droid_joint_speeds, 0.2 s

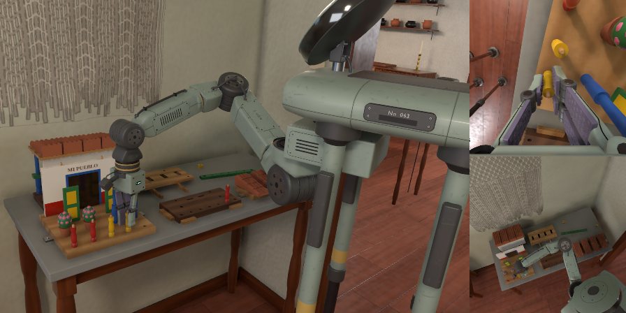R joints 31 120 -96 114 117 -74 172, 619 203 38, 0 0 -100, 100 -9 0, 12. Torso joints 552. Base. Camera -108 941 590, 45 -83 -33, -86 -50 7

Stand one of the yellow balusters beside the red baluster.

[0.12, -0.04, 0.30, -0.03, 0.06, -0.27, -0.01, 1.00, 0.008, 0.000, 0.000, 0.00]
